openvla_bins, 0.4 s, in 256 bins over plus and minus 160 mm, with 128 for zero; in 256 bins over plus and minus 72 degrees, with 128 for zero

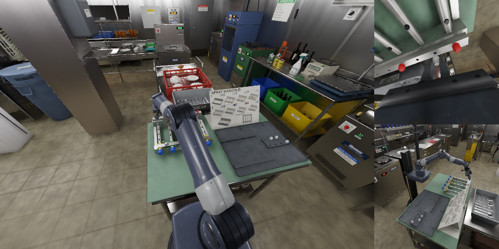R -183 -82 948, -6 31 95, -99 8 -8, 17. Base. Camera 721, 0 -72 -69

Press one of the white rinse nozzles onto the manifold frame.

128 131 131 128 128 128 0 128 128 128
